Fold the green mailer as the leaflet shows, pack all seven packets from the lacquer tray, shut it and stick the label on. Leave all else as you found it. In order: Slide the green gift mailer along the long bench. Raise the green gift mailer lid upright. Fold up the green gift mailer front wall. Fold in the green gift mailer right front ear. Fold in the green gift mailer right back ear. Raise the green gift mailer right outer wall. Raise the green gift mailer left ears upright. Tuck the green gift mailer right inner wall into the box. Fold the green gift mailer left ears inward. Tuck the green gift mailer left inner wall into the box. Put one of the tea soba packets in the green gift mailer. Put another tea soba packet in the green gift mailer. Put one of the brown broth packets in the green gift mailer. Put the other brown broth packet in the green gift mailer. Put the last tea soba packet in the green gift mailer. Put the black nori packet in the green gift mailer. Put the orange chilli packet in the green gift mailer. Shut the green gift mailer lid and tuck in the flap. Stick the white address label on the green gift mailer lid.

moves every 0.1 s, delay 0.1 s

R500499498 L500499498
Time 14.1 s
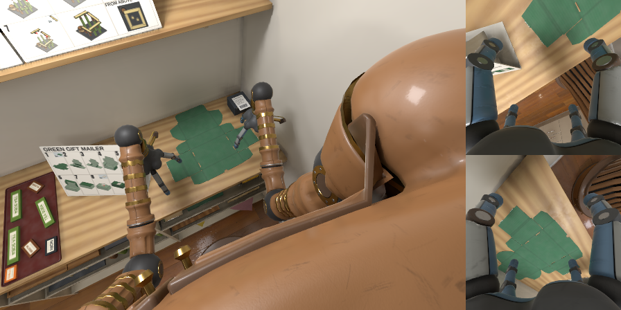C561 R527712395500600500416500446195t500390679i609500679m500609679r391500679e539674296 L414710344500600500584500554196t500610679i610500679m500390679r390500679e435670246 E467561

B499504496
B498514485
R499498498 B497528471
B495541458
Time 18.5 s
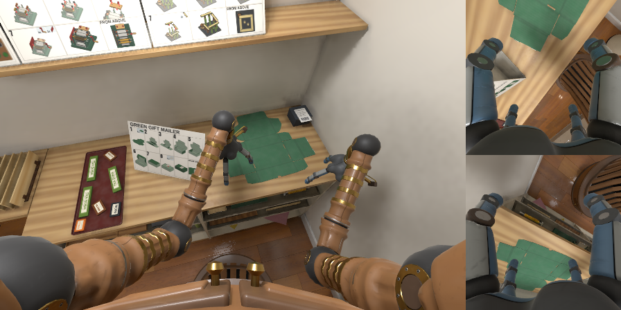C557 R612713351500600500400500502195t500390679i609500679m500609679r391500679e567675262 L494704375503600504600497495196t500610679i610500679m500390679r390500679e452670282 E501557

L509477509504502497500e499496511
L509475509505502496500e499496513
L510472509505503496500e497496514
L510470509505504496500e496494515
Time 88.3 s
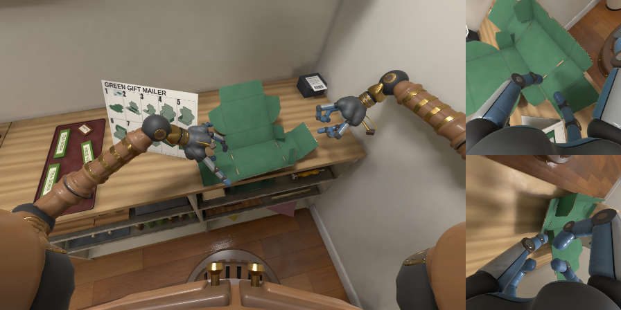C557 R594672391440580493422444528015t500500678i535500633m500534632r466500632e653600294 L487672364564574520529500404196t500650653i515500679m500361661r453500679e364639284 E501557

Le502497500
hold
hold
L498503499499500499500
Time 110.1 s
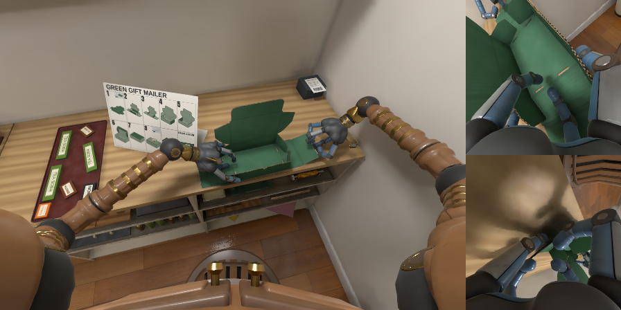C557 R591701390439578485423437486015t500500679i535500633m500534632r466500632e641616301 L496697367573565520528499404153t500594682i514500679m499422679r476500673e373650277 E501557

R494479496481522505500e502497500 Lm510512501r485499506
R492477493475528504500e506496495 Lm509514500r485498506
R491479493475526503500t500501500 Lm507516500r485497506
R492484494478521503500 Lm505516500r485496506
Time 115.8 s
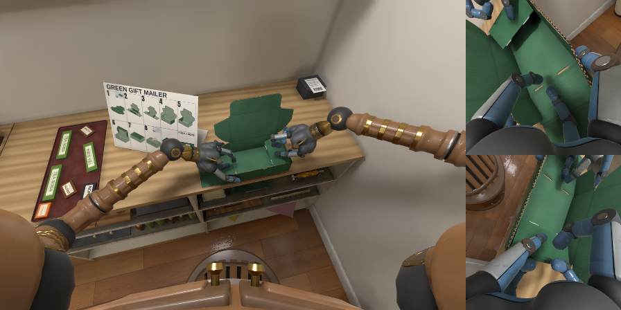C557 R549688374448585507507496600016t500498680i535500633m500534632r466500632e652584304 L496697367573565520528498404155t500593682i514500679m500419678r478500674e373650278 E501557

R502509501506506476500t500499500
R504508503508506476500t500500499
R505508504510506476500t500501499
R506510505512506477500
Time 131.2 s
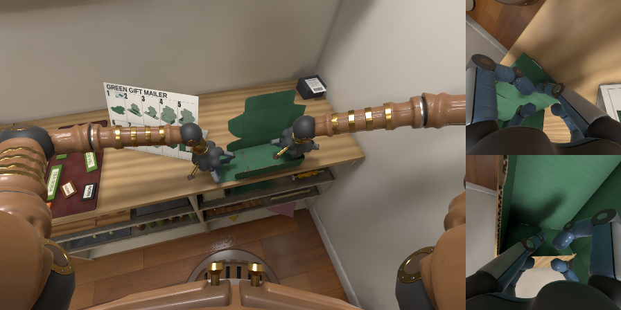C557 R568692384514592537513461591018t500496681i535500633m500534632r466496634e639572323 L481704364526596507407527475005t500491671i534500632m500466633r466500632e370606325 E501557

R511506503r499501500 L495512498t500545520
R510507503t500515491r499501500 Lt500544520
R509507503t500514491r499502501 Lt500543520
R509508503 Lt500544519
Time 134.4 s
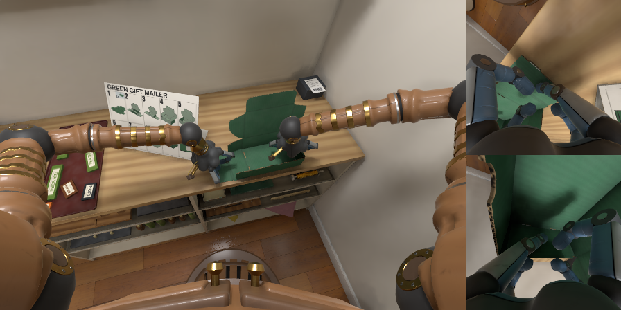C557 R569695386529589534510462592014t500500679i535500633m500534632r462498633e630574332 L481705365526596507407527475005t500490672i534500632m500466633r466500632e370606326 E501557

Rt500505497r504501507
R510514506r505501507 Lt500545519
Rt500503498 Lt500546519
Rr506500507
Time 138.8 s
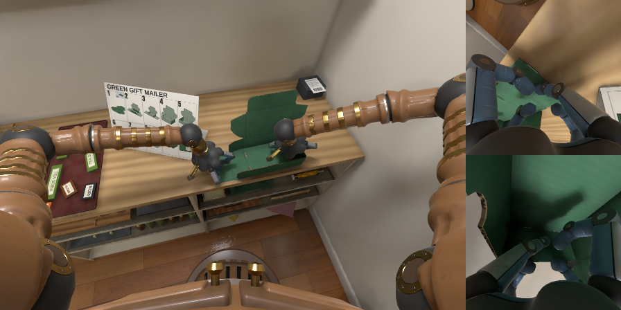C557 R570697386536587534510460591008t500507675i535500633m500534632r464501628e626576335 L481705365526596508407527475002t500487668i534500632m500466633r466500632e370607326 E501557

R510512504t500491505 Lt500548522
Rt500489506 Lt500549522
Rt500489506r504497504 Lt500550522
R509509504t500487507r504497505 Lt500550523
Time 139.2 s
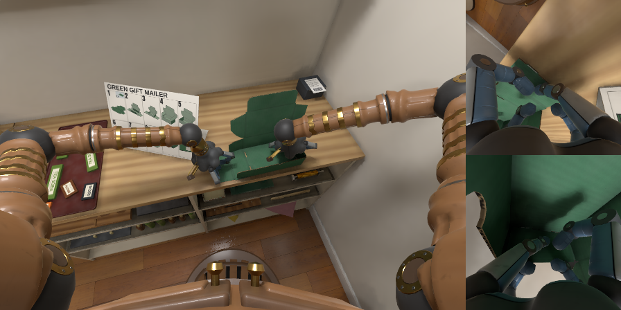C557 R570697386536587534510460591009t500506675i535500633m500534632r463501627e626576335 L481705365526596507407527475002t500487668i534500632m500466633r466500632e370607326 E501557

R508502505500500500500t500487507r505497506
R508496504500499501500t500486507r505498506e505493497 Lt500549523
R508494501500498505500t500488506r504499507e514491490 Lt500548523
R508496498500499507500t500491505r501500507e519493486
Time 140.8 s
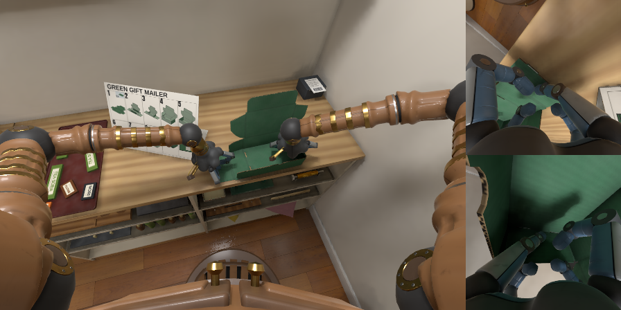C557 R570697386529589535509461592019t500495681i535500633m499534631r467504625e629575332 L481705365526596507407527475002t500487669i534500632m500466633r466500632e370606326 E501557

Rt500506497r494493514
Rr494492515 Lt500550523
Rt500506496m501500501r494492516
Rr494491517
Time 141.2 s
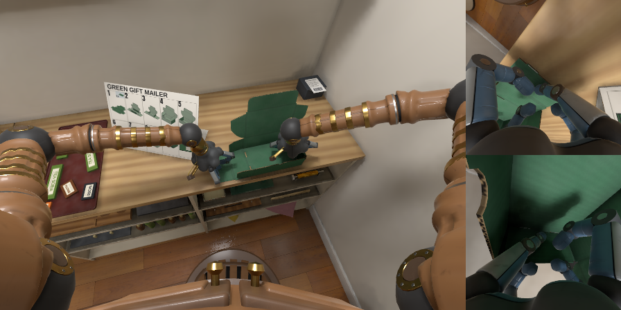C557 R570697387529589535509461592019t500495681i535500633m500534632r467504625e630575332 L481705365526596507407527475001t500487669i534500632m500466633r466500632e370606326 E501557

R509514501t500508495 Lt500550522
R511514501r494490517 Lt500551523
R514514501t500508496m500500501r493489517
R516514502
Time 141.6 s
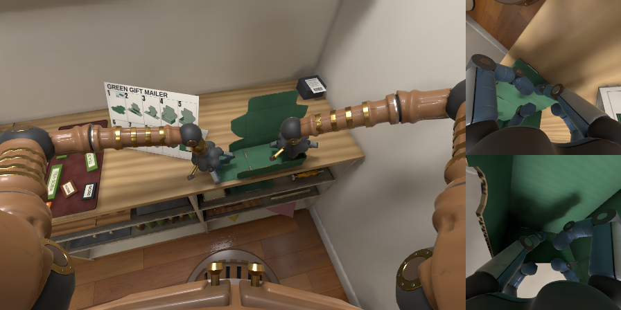C557 R571697387529590534509462592020t500494681i535500633m501534632r467503625e630575332 L482705365526596507407527475001t500487669i534500632m500466633r466500632e370607326 E501557

R517513502502502501500t500509495r493488517
R517510502502502501500t500512494r493488516
R517508502r493488516
R516505501t500514493r493488516
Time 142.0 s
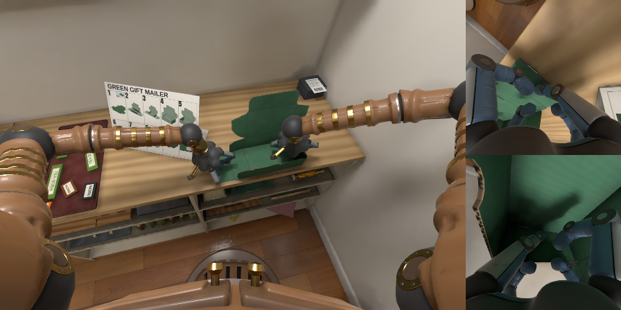C557 R571697387528590533510463592022t500492683i535500633m501534633r467500626e631574331 L482705364527596507407528475001t500487668i534500632m500466633r466500632e371606325 E501557

R516504500t500517491m499500500r492489516
R514508500r491491516
R512513501m500500499r490491516e504507496
R511516502t500518490r490492516e502510497 Lt500550522
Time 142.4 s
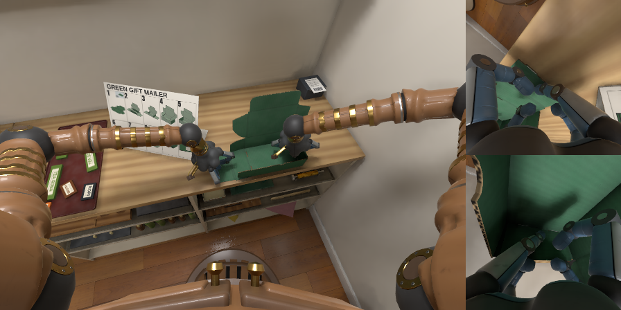C557 R572696386528590533510463592021t500493682i535500633m500534633r467498628e631573331 L481705365526596508407527475002t500487669i534500632m500466633r466500632e370606325 E501557

R511518502t500518489r490493516e503512496
Rt500519489r490493516
Rt500520488r490493519
Rt500520487
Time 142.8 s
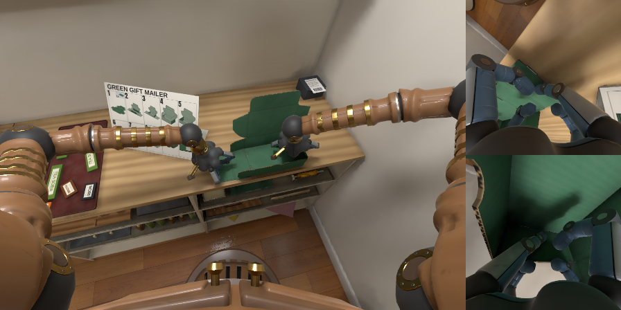C557 R572697387529590532510464593018t500497681i535500633m500534632r466499627e630574332 L481705365526596507407527475002t500488668i534500632m500466633r466500632e371607326 E501557

Lt500549523
R512514503t500519487 L497512498
R512510501504502502500r491493519 L499506498t500548523e505497506
R513506499 L501500498t500548522
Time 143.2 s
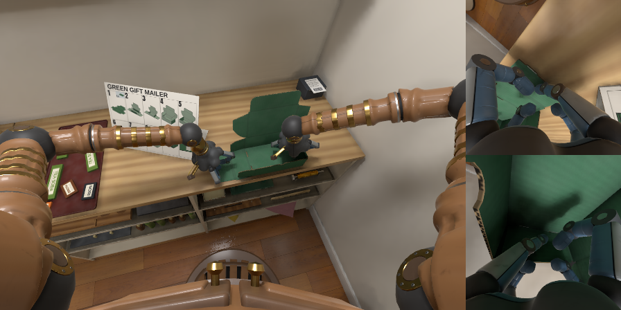C557 R572697386529590532510464593013t500502678i535500633m500534632r465499627e630574332 L482705365526596507407527475003t500489670i534500632m500466633r466500632e371606326 E501557

R513502499 L502495498
R514499500r491493516 L503493498t500545517
R515498501t500508495 L505494496t500539513
R514499500r491496512 L506496494t500536510
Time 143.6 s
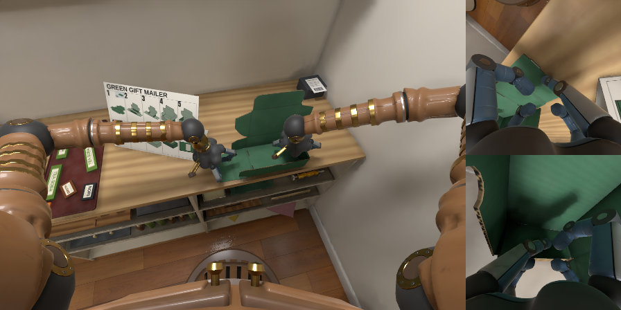C557 R573694385530590533511462592002t500512670i535500633m500534632r466496635e632572330 L483699364525597507407526475026t500511684i534500632m500466633r466500632e371603327 E501557

R513501500502501502500t500496503r492496508 L507496493t500514504
R510502500t500488508r496497504 L505498494t500504501
R508502500501500501500t500487508r498498502e505498496 L502500496t500497499
R507503500t500490506 Lt500492498
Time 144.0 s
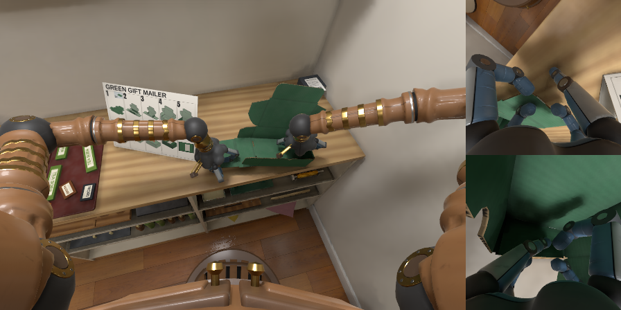C557 R577693385530589534512461591008t500507675i535500633m500534632r461494641e634571326 L485697362523597506406524475045t500530690i534500632m500466633r466500632e372602328 E501557

R504502499r499500501 L500500498t500479494m500500499
R501500499r500501501 Lt500478492
R496498498r501502499 Lt500480492
R493495496499499504500r502503498 Lt500489495
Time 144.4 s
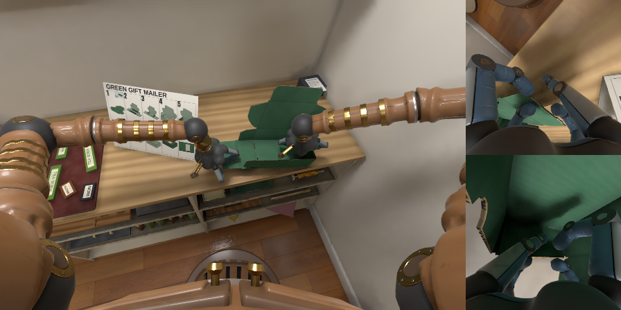C557 R578693385529589534512461591014t500500679i535500633m500534632r461495640e635570326 L485697361523597506406524475020t500506681i534500632m500466632r466500632e372602328 E501557

R493491494496496512500r503505497
R496489493495495516500r503504495e526488475 Lt500498499
R499493495497497511500r503503494e517492483
Re505498495
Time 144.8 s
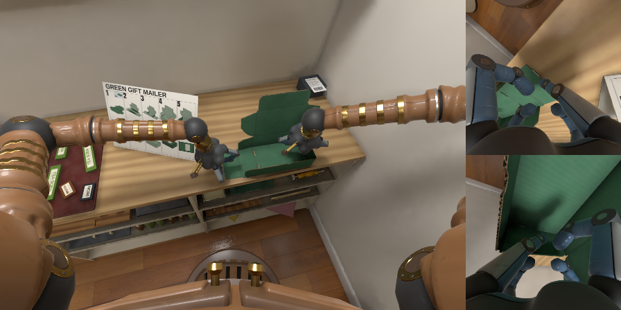C557 R575689383512594530514468594014t500500679i535500633m500534632r465500635e642565318 L485697361523597506406524475015t500500679i534500632m500466632r466500632e372602328 E501557

R499500500
hold
hold
hold
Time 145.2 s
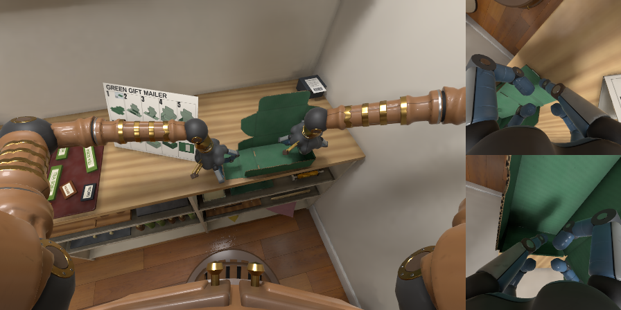C557 R575690383512595530514468594014t500500679i535500633m500534632r466500632e643566318 L485698361523597506406524475015t500500679i534500632m500466632r466500632e372603328 E501557

R500499497 L499499499
hold
hold
hold
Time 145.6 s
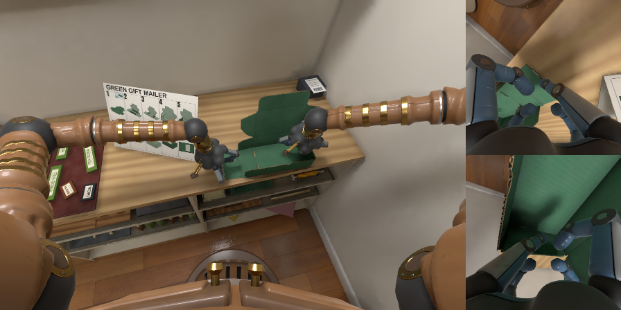C557 R575690383512595530514468594014t500500679i535500633m500534632r466500632e643566318 L485698361523597506406524475015t500500679i534500632m500466632r466500632e372603328 E501557

L499499499
R500495499e499497501 L499494499e501494502
R500486499e499489501 L500487499e502487502
R500479499e499481501 L500480498e502481501
R499474499e499477501 L499475498e501477501
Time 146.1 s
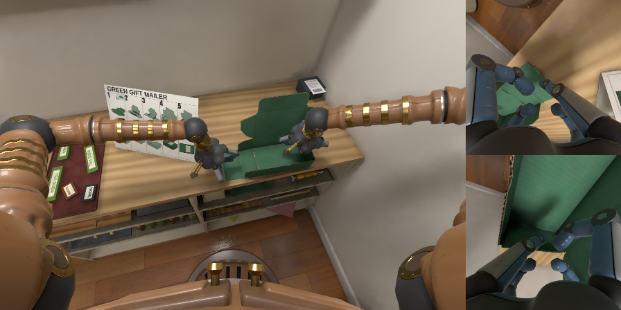C557 R575690383512595530514468594014t500500679i535500633m500534632r466500632e643567318 L485697361523597506406524475015t500500679i534500632m500466632r466500632e372603328 E501557

R499472499e499476501 L499473499e501476502
R500476499e499479501 L500476499e501479502
R500482499e499483502 L500482499e502483501
R499483499e498484502 L500483499e502483501
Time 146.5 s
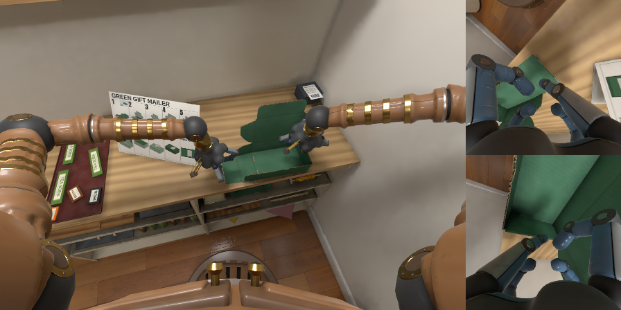C557 R576688383512595530514468594014t500500679i535500633m500534632r466500632e643565318 L485696361523597506406524475015t500500679i534500632m500466632r466500632e372601328 E501557

R499481499e498483502 L499481499e502482501
R500481499e499483502 L499481499e501482501
R500483499e499484502 L499483499e502483501
R499487499e498487503 L500488499e503485500
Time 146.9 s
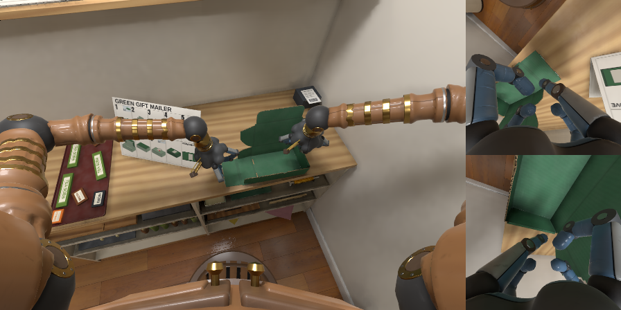C557 R576688383512595530514468594014t500500679i535500633m500534632r466500632e643566317 L485696361523597506406524475015t500500679i534500632m500466632r466500632e372602328 E501557

R499494499e497495503 L500494499
Re498500502 Le502499501
hold
hold
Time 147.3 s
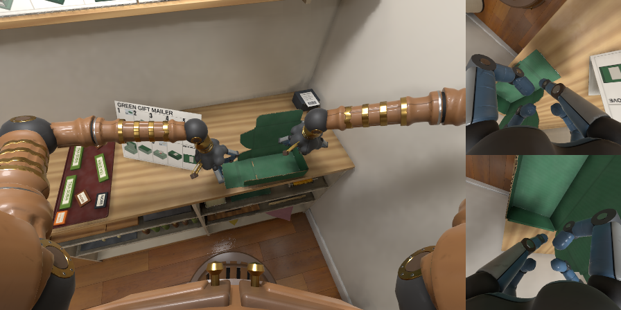C557 R575690383512595530514468594014t500500679i535500633m500534632r466500632e643566318 L485698361523597506406524475015t500500679i534500632m500466632r466500632e372602328 E501557

hold
hold
Re504514495
Re509527488
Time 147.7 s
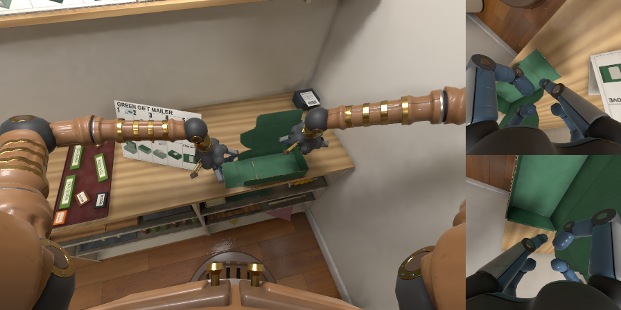C557 R575690383512595530514468594014t500500679i535500633m500534632r466500632e643566318 L485697361523597506406524475015t500500679i534500632m500466632r466500632e372602328 E501557

Re510532485
Re508533485
Re506532486
Re504533486
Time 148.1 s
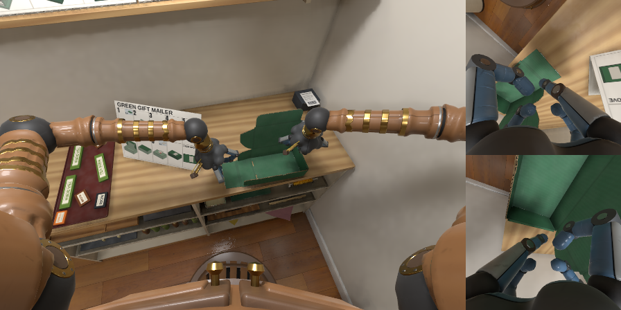C557 R575690383511595530514469594014t500500679i535500633m500534632r466500632e648582310 L485698361523597506406524475015t500500679i534500632m500466632r466500632e372602328 E501557

Re502534486
Re501534485
Re499533486
Re498533486
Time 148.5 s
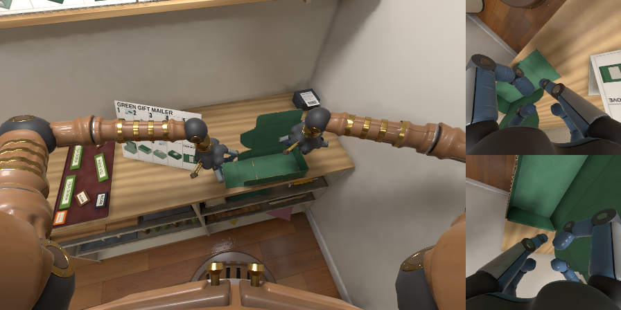C557 R575690383511595530514469594014t500500679i535500633m500534632r466500632e649596302 L485698361523597506406524475015t500500679i534500632m500466632r466500632e372602328 E501557

Re496533486
Re494533486
Re492533487
Re491533487
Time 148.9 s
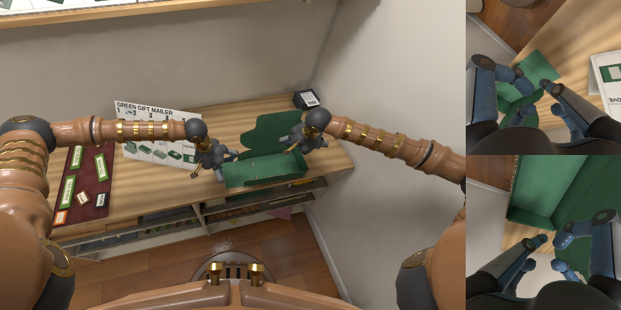C557 R576690383511595530514469594014t500500679i535500633m500534632r466500632e647610295 L485698361523597506406524475015t500500679i534500632m500466632r466500632e372602328 E501557

Re489533487
Re488531487
Re487530488
Re485529489
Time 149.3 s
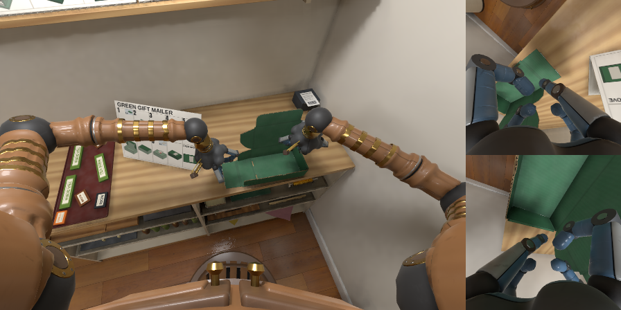C557 R576690383511595530514469594014t500500679i535500633m500534632r466500632e644621291 L485698361523597506406524475015t500500679i534500632m500466632r466500632e372602328 E501557

Re484529489
Re482529489
Re481528490
Re480526490
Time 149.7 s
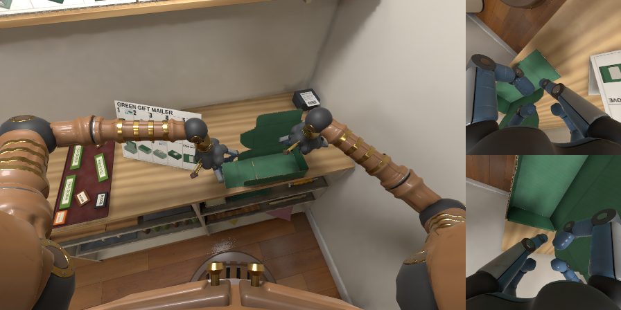C557 R575690383511595530514469594014t500500679i535500633m500534632r466500632e635636283 L485698361523597506406524475015t500500679i534500632m500466632r466500632e372602328 E501557

Re481523492
hold
hold
hold
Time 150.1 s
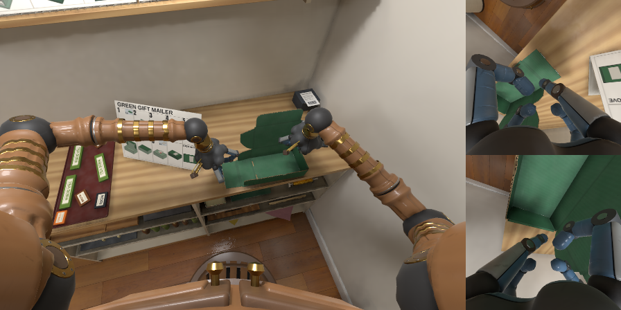C557 R576690383511595530514468594014t500500679i535500633m500534632r466500632e630642281 L485698361523597506406524475015t500500679i534500632m500466632r466500632e372602328 E501557

R512496494499490505500 L512506486502494493500
R525492488497480511500 L525511472503488485500
R534488484496474515500 L533514464504485481500
R536487482495471517500 L537517464504484481500e497558451
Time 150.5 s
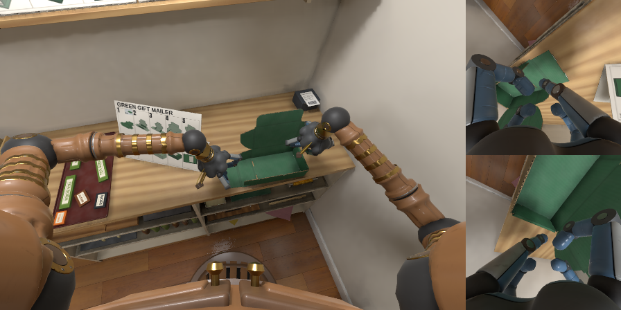C557 R584688379492596527494472596014t500500679i535500633m500534632r466500632e639638270 L494702352538591514417540463015t500500679i534500632m500466632r466500632e369618315 E501557

R534489484495472516500 L537522469502483482500e505558450
R529491489496476514500 L534525475500484483500
R517494494497485509500 L521517485500490489500
L507506494
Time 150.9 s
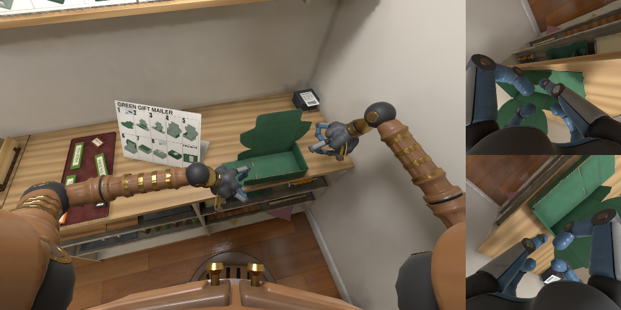C557 R594684374468593516468474591014t500500679i535500633m500534632r466500632e646632265 L507710343553582524436556448015t500500679i534500632m500466632r466500632e370636300 E501557

L499501499500499499500
L498500499
hold
hold
